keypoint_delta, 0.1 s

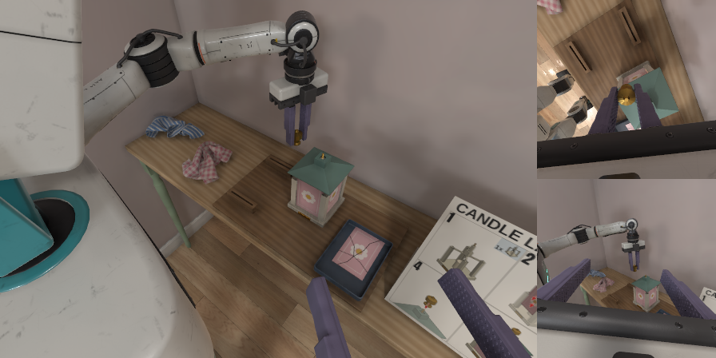R 100 253 95, -16 7 98, 96 23 14, 128. L 56 469 577, 0 100 0, 86 0 51, 29. Base. Camera 1519, -3 74 68, 100 4 0

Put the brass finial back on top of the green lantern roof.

R500500500 L535492482496500497507500503 B500500500
